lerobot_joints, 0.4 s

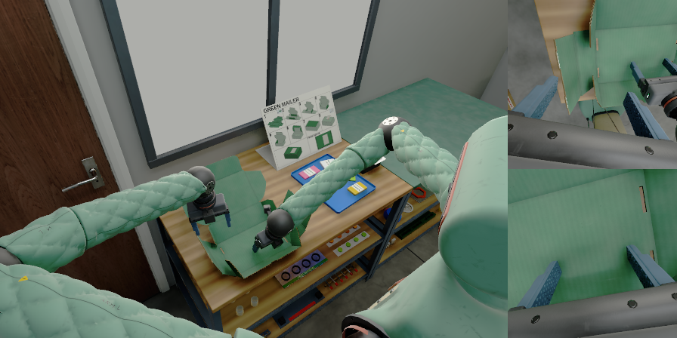R joints 78 34 -111 121 45 -75 100, 619 -45 17, 35 -1 -94, -3 -100 0, 90. L joints 105 44 -117 119 94 -65 52, 659 141 203, -2 -10 -100, -32 -94 10, 90. Torso joints 761. Base. Camera 50 389 1022, 62 -42 -66, -56 -83 0
{"right_j1.pos": 78.1, "right_j2.pos": 34.0, "right_j3.pos": -110.7, "right_j4.pos": 121.0, "right_j5.pos": 44.9, "right_j6.pos": -75.1, "right_j7.pos": 100.3, "right_grip.pos": 82, "left_j1.pos": 105.0, "left_j2.pos": 44.3, "left_j3.pos": -117.0, "left_j4.pos": 118.9, "left_j5.pos": 94.1, "left_j6.pos": -65.4, "left_j7.pos": 51.9, "left_grip.pos": 82, "t1.pos": 761.5, "forward.pos": 0.0, "left.pos": 0.0, "turn_left.pos": 0.0}

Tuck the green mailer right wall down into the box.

{"right_j1.pos": 77.8, "right_j2.pos": 33.9, "right_j3.pos": -110.9, "right_j4.pos": 120.7, "right_j5.pos": 44.8, "right_j6.pos": -74.7, "right_j7.pos": 100.2, "right_grip.pos": 82, "left_j1.pos": 103.2, "left_j2.pos": 43.2, "left_j3.pos": -114.4, "left_j4.pos": 114.9, "left_j5.pos": 99.0, "left_j6.pos": -67.8, "left_j7.pos": 19.7, "left_grip.pos": 82, "t1.pos": 760.7, "forward.pos": 0.0, "left.pos": 0.0, "turn_left.pos": 0.0}
